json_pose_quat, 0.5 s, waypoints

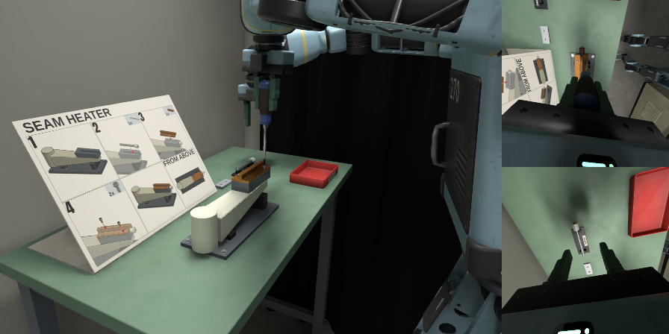R 579 -337 1010, -1 0 -100, -99 10 1, 52. L 463 -83 1114, 2 0 -100, -96 28 -2, 29. Base. Camera 206 681 1239, 34 -88 -33, -93 -36 1
{"right": {"position": [0.579, -0.337, 1.010], "rotation": [0.002, 0.669, -0.743, -0.003], "gripper": 0.052}, "left": {"position": [0.463, -0.083, 1.114], "rotation": [0.007, -0.598, 0.802, -0.005], "gripper": 0.029}, "base": [0.000, 0.000, 0.000]}

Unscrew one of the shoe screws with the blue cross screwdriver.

{"right": {"position": [0.579, -0.338, 1.010]}, "left": {"position": [0.465, -0.084, 1.114], "rotation": [0.005, -0.082, 0.997, -0.003], "gripper": 0.000}}
